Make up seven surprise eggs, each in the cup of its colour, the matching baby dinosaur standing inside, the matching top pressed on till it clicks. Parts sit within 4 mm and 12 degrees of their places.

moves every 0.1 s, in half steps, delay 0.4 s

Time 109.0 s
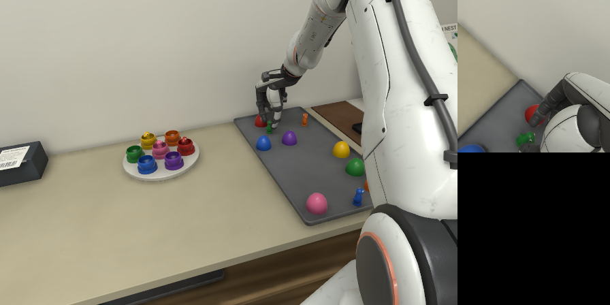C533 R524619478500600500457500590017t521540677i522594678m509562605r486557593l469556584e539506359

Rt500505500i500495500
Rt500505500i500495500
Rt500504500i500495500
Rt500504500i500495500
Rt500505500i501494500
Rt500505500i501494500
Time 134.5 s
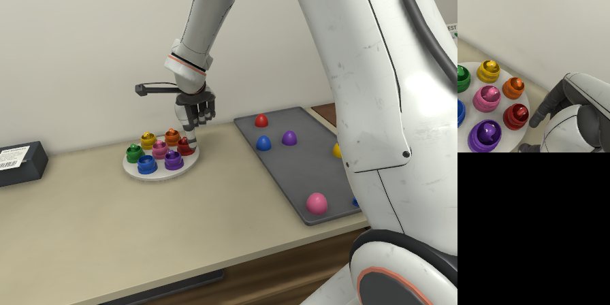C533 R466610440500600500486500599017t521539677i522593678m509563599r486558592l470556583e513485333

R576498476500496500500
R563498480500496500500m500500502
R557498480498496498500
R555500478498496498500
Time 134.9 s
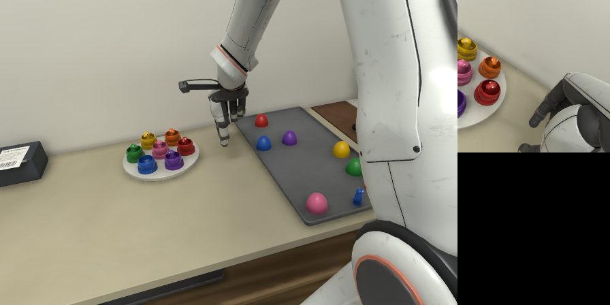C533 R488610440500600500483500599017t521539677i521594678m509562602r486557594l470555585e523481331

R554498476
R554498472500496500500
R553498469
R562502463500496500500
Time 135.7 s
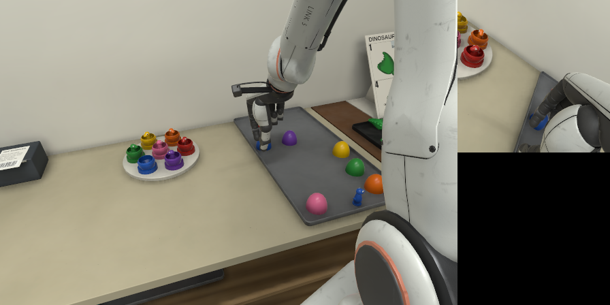C533 R514610430500600500478500597017t521539677i521593678m509562605r486557594l470555585e533476323

R582502434498494498500
R581502430498494498500
R577502429498494500500
R575502427496494499500
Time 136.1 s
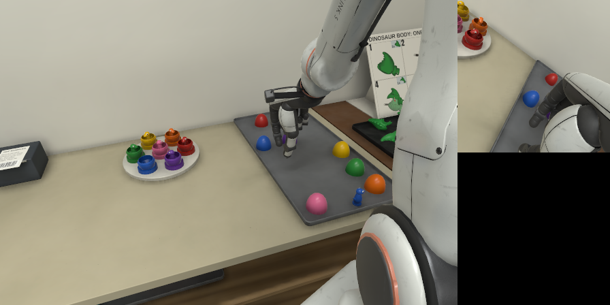C533 R529610421500600500474499597017t521539677i521593678m509562605r486557594l470555585e538473316

R574504425496494499500
R569506428496494499500
R564508433496494497500
R554510443496494497500
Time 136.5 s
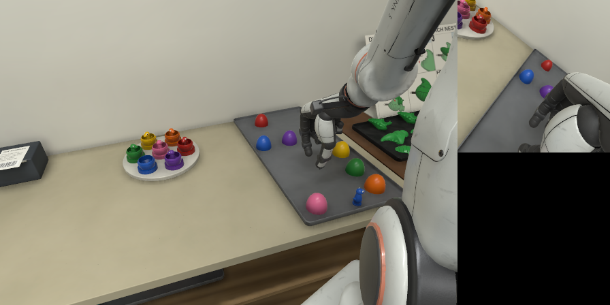C533 R547609406500600501470499596017t521539677i521593678m509562605r486557594l470555585e542471307

R531508465
R510504488
hold
hold
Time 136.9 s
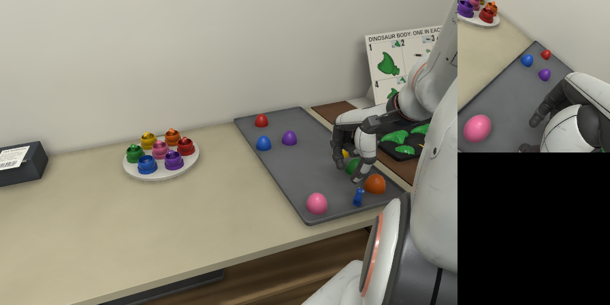C533 R563610391500600502467498594017t521540677i521593678m509562605r486557594l470555585e545469300

hold
hold
hold
R500500500
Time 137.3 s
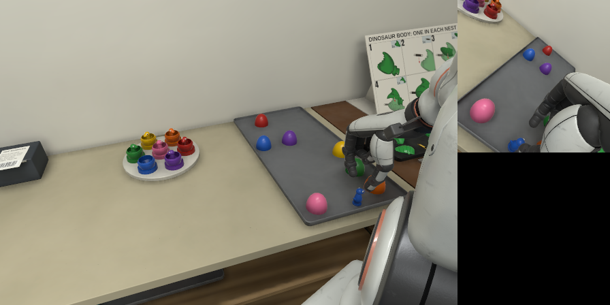C533 R567611387500600500465500594017t521539677i521593678m509562605r486557594l470555585e545469300

hold
hold
R498500500
hold
R500506498
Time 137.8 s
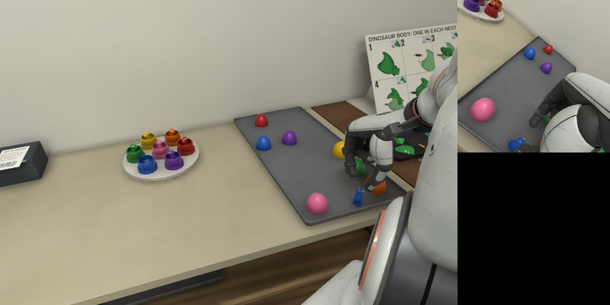C533 R567611387500600500465500594017t521539677i521593678m509562605r486557594l470555585e545470300

R501518494
R502526492
R501526496
R500524498
R500518498
R500510498
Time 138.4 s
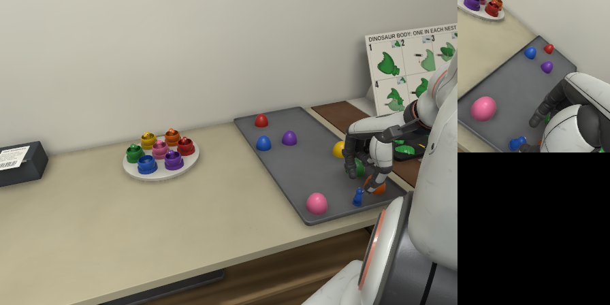C533 R567613386500600500465501594017t521539677i521593678m509562605r486557594l470555585e546470301

hold
hold
hold
Rt500506500i500497501
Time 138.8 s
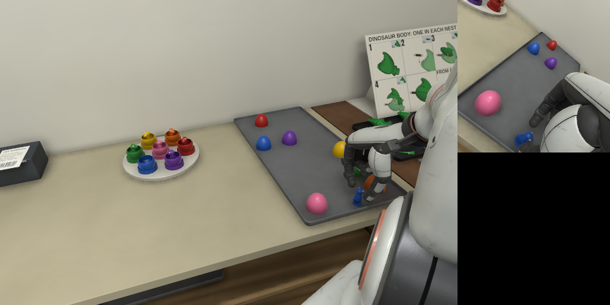C533 R567619386500600499465501594017t521539677i521593678m509562605r486557594l470555585e549471305

hold
Rt500505500i500495500
Rt500505500i501493500
Rt500505500i501493500
Rt500505500i501494500
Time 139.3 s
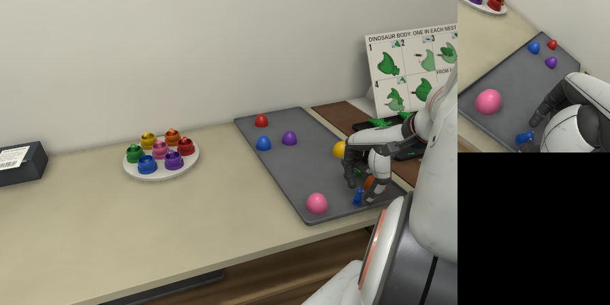C533 R567619386500600500465500594015t521541677i521593678m509562605r486557594l470555585e549471306

Rt500505500i501493500
Rt500502499i500497499
Rt500504498i500495498m500500497r500500497l500501497
Rm500499495r500500496l501500496
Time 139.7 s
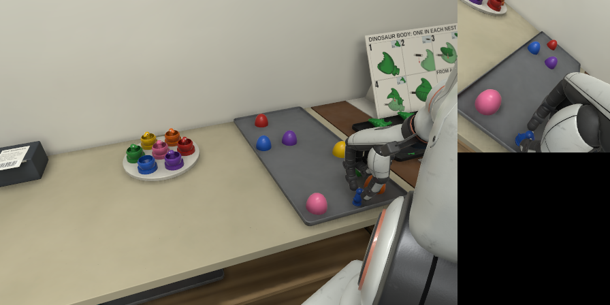C533 R567619386500600500465500594004t521548677i522585679m509562605r486557594l470555585e549471306

Rt501507499i501494499r500500496l501501496
Rm500500495r500500496l501501496
Rm500500496r500501496
Rt500506498i501493498m500500496r500501497l500501497
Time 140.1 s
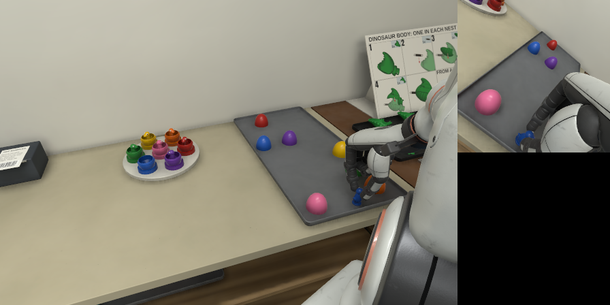C533 R567619386500600500465500594002t521549677i522583678m509562605r486557593l470555584e549471306

Rm500500497r499501497
R498496500r499501498
R500486500
R498468500
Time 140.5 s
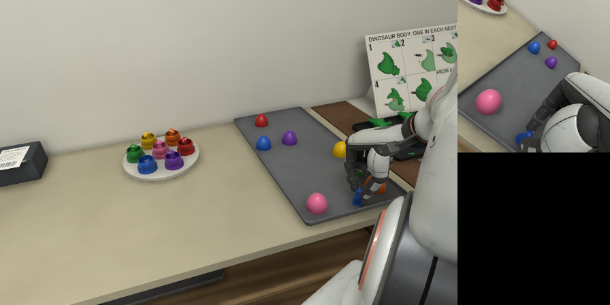C533 R567619386500600500465500594001t522550677i523583679m509562598r486557587l470557578e549471306

R496448499
R485428503
R469412510500502500500
R469428512
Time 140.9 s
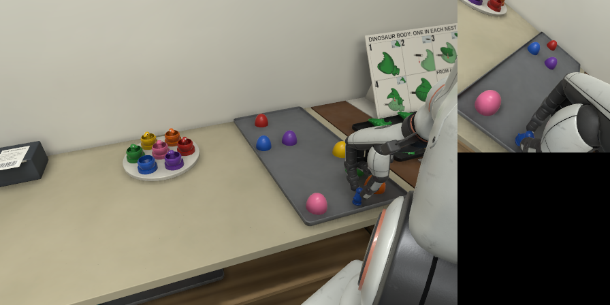C533 R567618386500600500465500594001t521550677i523582679m509562595r486558585l469557577e549471305

R482464507
hold
hold
R469488510500500502500
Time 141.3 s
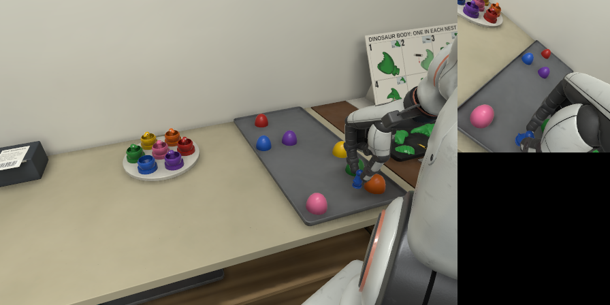C533 R564603387501600500466500594001t521550677i523582679m509562595r486558585l469557577e540468292

R437476520
R415480527500502500500
R407490529
R401498530
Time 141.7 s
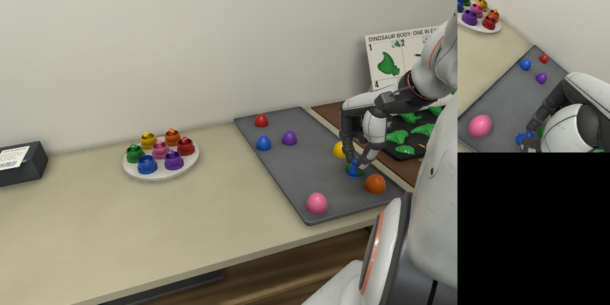C533 R562599388501600500466500594001t521550677i523582679m509562595r486558585l469557577e538468289

R399500529
R396500531502502502500
R400500532
R398498531502502502500
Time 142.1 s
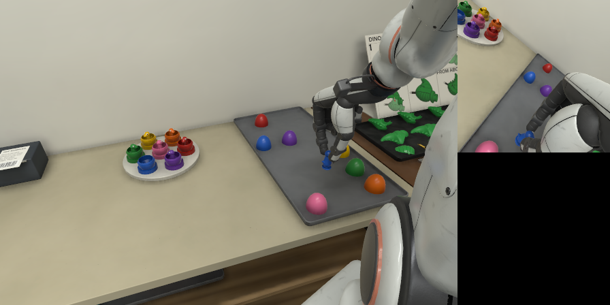C533 R545595393501600499467501594001t521550677i523582679m509562595r486558585l469557577e536468285

R401496530
R403496528
R411496528502502502500
R413494528
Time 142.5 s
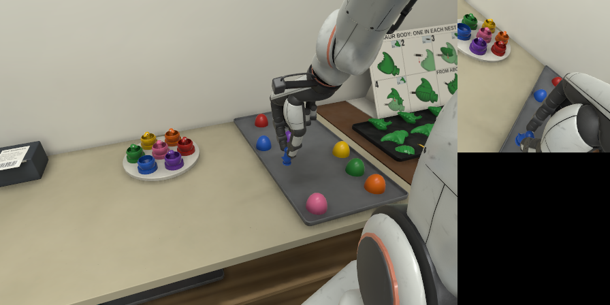C533 R523596400501600499468501595001t521550677i523582679m509562595r486558585l469557577e536468289

R413494528
R414496526
R405494527502502502500
R403494528
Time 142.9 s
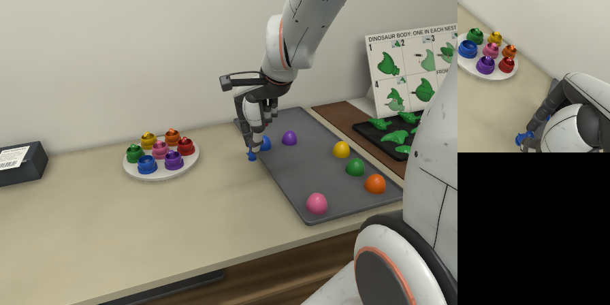C533 R503596406501600499469502595001t521550677i523582679m509562595r486558585l469557577e534469296

R398498533
R398500533502502500500
R403498530
R403496528
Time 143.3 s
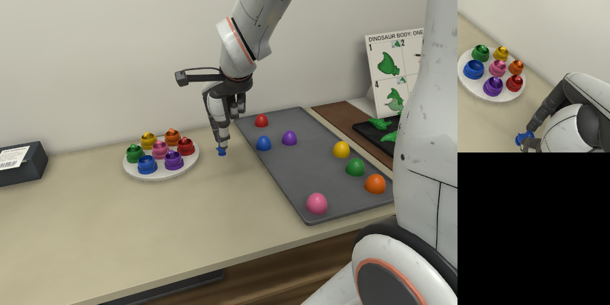C533 R484595412501600499470502595001t521550677i523582679m509562595r486558585l469557577e529470305

R400498532502502502500
R400506532
R403518530
R414534526504502503500
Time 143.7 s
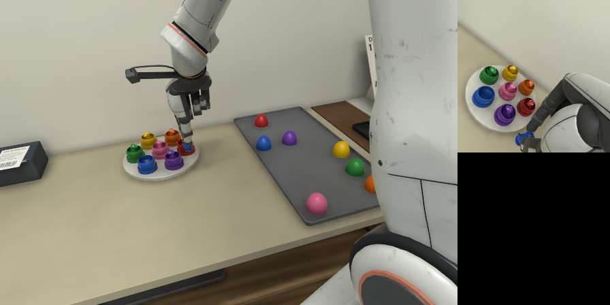C533 R461595419501600499471502596001t521550677i523582679m509562595r486558585l469557577e519474315

R439558519
R467572512
R489566506502500502500t502507498m500500499r500501499l501500499
R500548502
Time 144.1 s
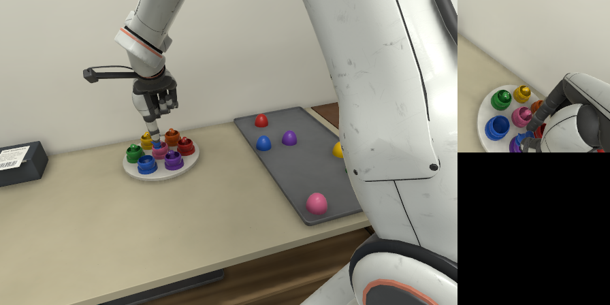C533 R439597426501600498472502596001t521550677i523582679m509562595r486558584l469557577e507482324

R504528499
R504512499
hold
R504500501
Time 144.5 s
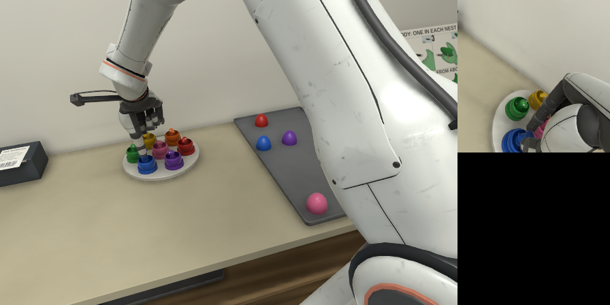C533 R429611429501600499473501596001t521550677i523582679m509562595r486559584l469558576e498491331

hold
hold
Rt500504499i501496499
R502498500t500501500i500499500
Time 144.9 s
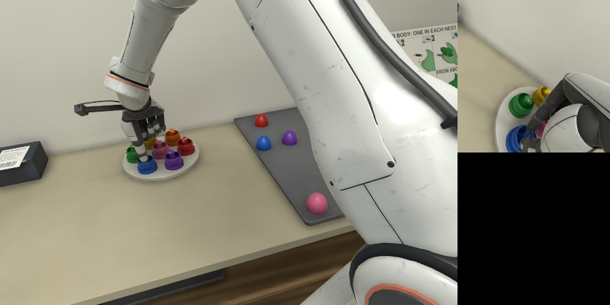C533 R429615429500600500473500596001t522550677i523582679m509562595r486559584l470558576e497492333

Rt500499500i500501500
Rt500499500i499502500
R502496498t500498500i499502500
R502488498t500498500i499503500
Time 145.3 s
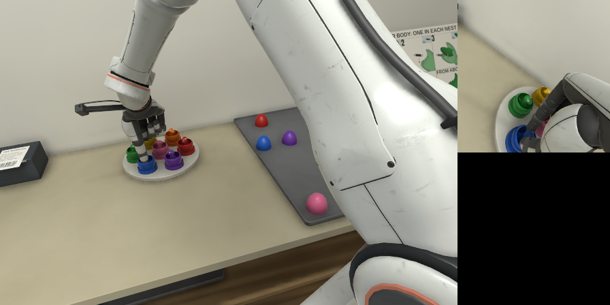C533 R429615429500600500473500596001t523550677i523582679m509562595r486559584l470558576e498492333

R504470499t500494500i499508500m500500503r500499502l500499502
R508452500t499492499i499510499m500499506r500498504l500500504
R529442506t499494499m499499507r500497505l500500504
R552446514m499499505r500498504l500500504
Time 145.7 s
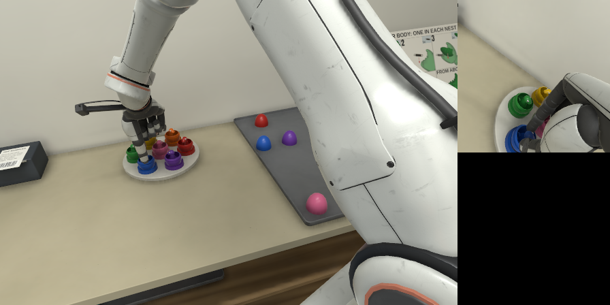C533 R429615429500600500473500596004t522547677i522583679m509562595r486559584l470558576e498492333

R566470519i500501500m500500503r500500503
R566498517m500501503r500500503l500500502
R543506510l501500502
R514502503r500501502
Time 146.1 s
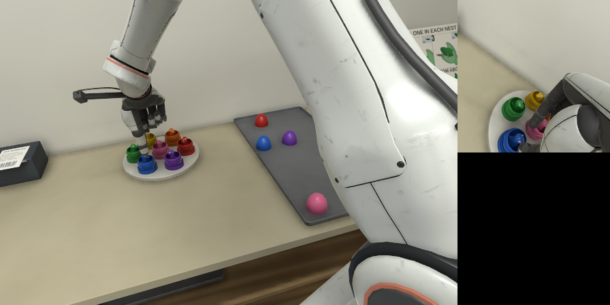C533 R432606430500600500473500596016t522540676i522592678m509561601r486557588l469557579e501488330

Rr500501502l501499501
Rl500499501
Rl500499501
hold
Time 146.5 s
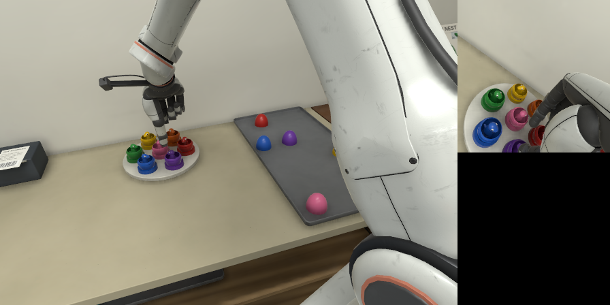C533 R444603433500600500473500596017t521539676i522594678m509562605r486556592l469557583e507485329

R502498498
R502496498
hold
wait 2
Rt500499501i500503501m500500502
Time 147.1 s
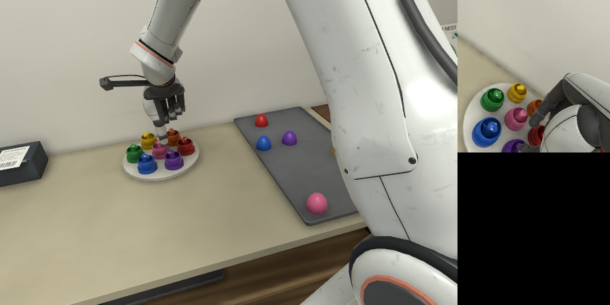C533 R444603433500600500473500596017t521539676i522594678m509562605r486557594l469556584e507485329

Rt500488503i500513502m499501515
Rt500472503i503529503m498513544
Rt500457500i507541501m497551565
R502498498t501465498i510537497m500581551
Rt500475496i509523496m502568522
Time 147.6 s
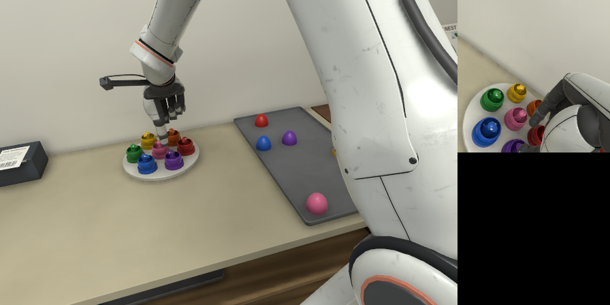C533 R444603433500600500473500596020t521538677i522596679m509562607r486557594l469556584e507485329

Rm503535502
Rt500494498m501511499
hold
Rm500501500
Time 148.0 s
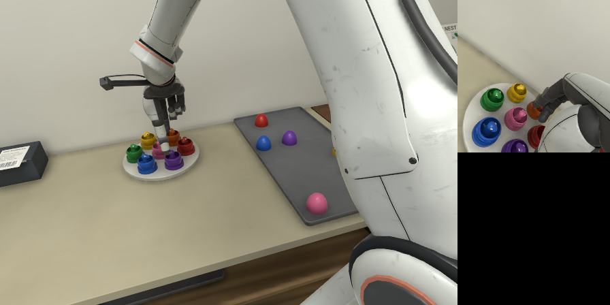C533 R444603433500600500473500596122t522492678i531643679m507629679r486557594l469556584e507485329

hold
R520496504t500512502i500494501m500494500
R550490514t500517502i500488501m500489500
R581488524t500515501m500488500
R599492527t500511500i500496498m500488500
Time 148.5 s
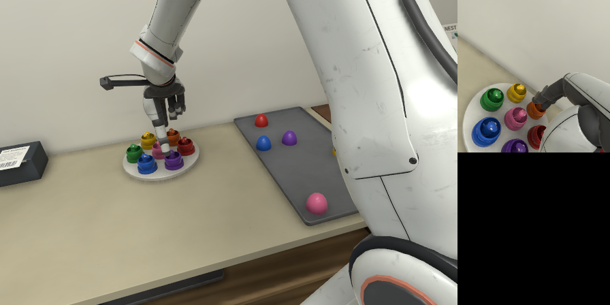C533 R445603433500600500473500596136t521484675i534647677m509649678r486557594l469556584e507485329

R607498529t500511500i500494499m500488500
R609498527t500513500i500490500m500488500
R611498527t500512500i500489500m500488500
R607498527t500509500i500489500m500488500
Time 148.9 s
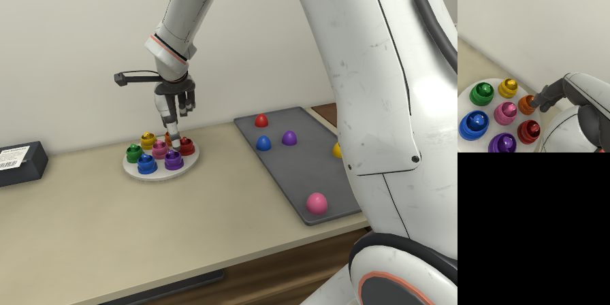C533 R454601436500600500473500596115t522500677i534635679m509639678r486557594l469556584e512483329

R608498529t500508500i500490500m500488500
R607498527t500508500i500489500m500488500
R609500527t500508500i500488500m500495500
R607500529t500502500i500495500m500495500
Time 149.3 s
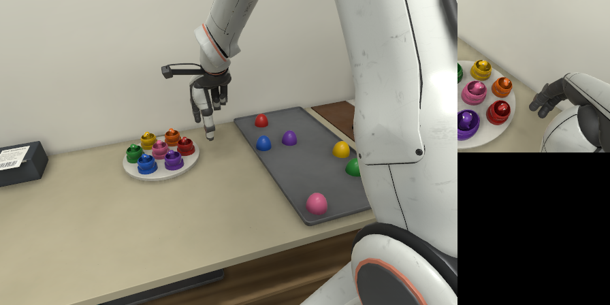C533 R477601443500600500473500596087t522515677i534625678m509623678r486557594l469556584e521481330

R606500531t500502500i500495500
R608502531t500501499r500500499
R606508531t500504499i500496499m500497499r500500496l501500497
R603516526t500501500m500499500r500501500l501500500
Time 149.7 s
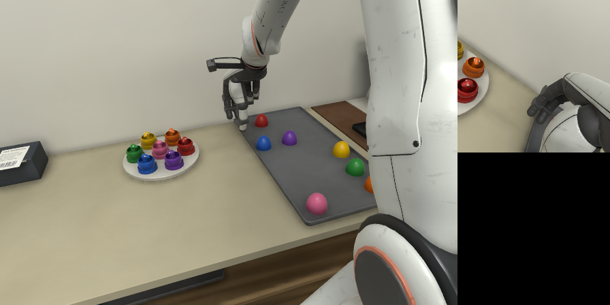C533 R501601449499600499473500596062t522526677i534610678m509608678r486557594l469556584e529482333

R590532521i500500499r500500502
R566550515i500501500
R539548508
R514524501
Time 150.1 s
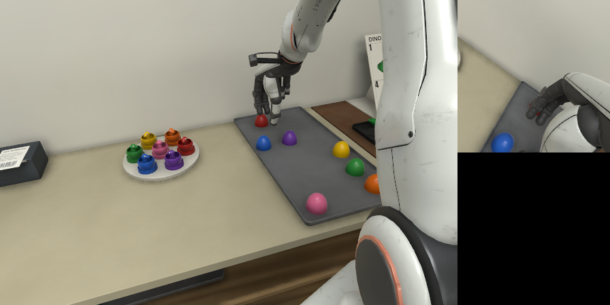C533 R524603457500600499473501596055t522528676i534605678m509605678r486557592l470556584e537485338

hold
hold
hold
R500498498
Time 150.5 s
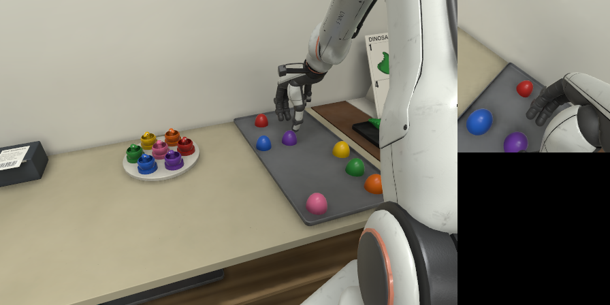C533 R539612461499600499473501596055t522528677i534605677m509605678r486557594l470556584e543490345

R500502498
R500518498
R500536498
R500544498
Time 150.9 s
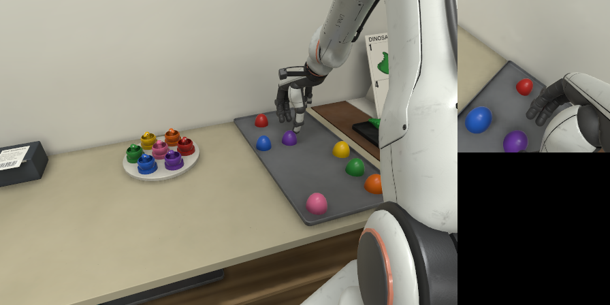C533 R539613461500600500473500596055t522528677i534605678m509605678r486557594l470556584e543491345

R501542496
R501530496
R501520496
R500508498
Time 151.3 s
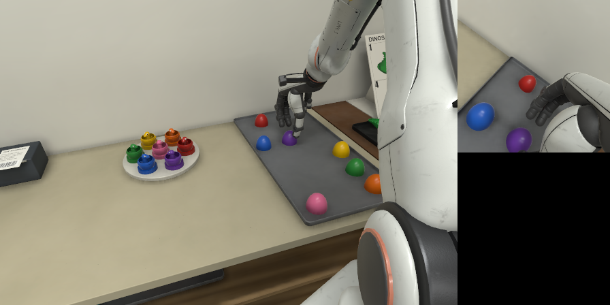C533 R539618461500600499473501596055t522528677i534605678m509605678r486557594l470556584e543492347

hold
hold
hold
hold
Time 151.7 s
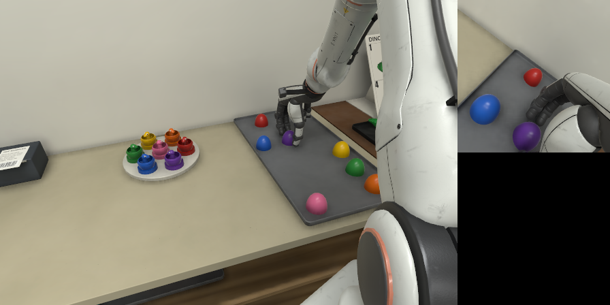C533 R540625461500600499473501596055t522528677i534605678m509605678r486557594l470556584e544496350

hold
R498496498
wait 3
Rt500505500i500496501m500495500
hold
Rt500505500i500495500m500495500
Rt500504500i500494500m500495500
Rt499504500i500494500m500495500
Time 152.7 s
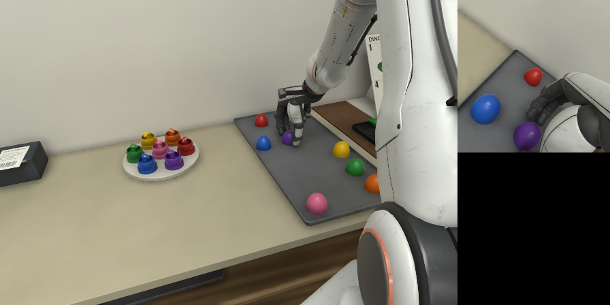C533 R539625461500600500473500596055t522528677i534605678m509605678r486557594l470556584e544496350

Rt499504500i500494500m500495500
Rt500499500i500499500m500495500
Rt501503499i500497499m500499499
Rt501509498i499496499m500498499r500501497l500500498
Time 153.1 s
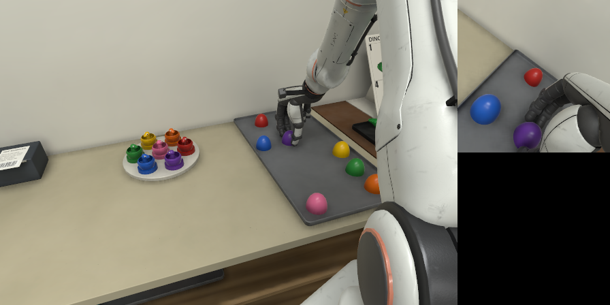C533 R539625461500600500473500596041t522535677i534598678m509597678r486557594l470556584e544496350

Rt501511498i499495499m500498499r500500496l501500496
Rm500497499r500500496
Rt500510498m500496498r500500496l501501496
Ri499494498r500500496l501501496
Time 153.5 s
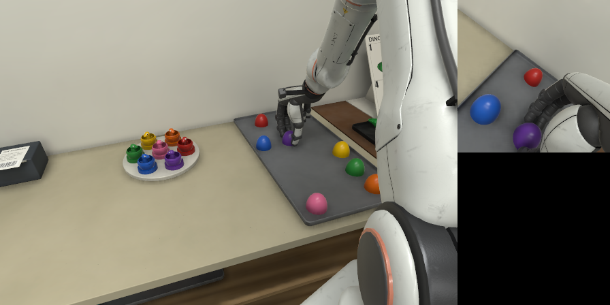C533 R539625461500600500473500596039t522535677i534595678m509594678r486557594l470556584e544496350

Rr500500496
R498494498m500496499r499501496l500501497
R498484498t501511498r499501496l500500497
R497466495r499501496l500501497
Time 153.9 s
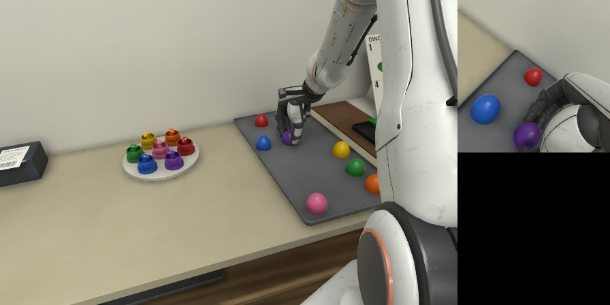C533 R539625461500600500473500596037t521536676i534595678m509594678r486557588l470556579e544496350

R495444495m500495499r500501497l500501497
R476430489500502500500t501512498i499493499r500502498
R447432480t501513497m500494498l500501499
R445448481500502500500r499502499
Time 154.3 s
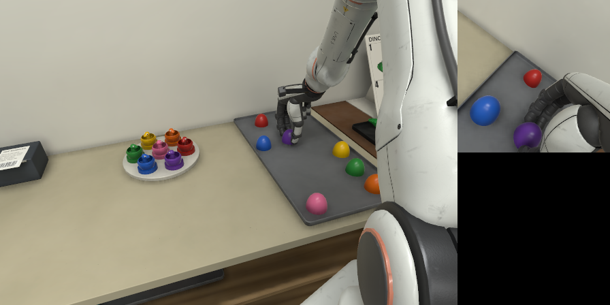C533 R539623461500600500473500596037t521536677i534595678m509594678r486557583l470557575e544495349

R470474488r499502499
hold
R500500498
hold
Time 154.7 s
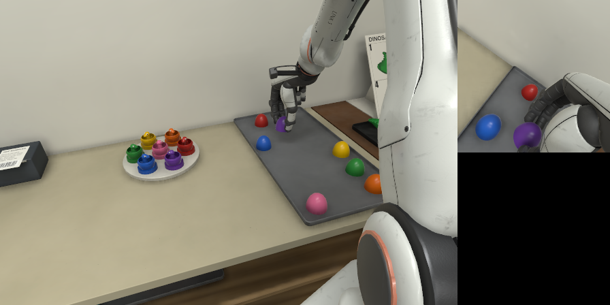C533 R532609458500600500475500597037t521537677i534595678m509594678r486559580l469559573e541488342

R483494493
R454490483
R425486475500502500500
R412488471500502498500
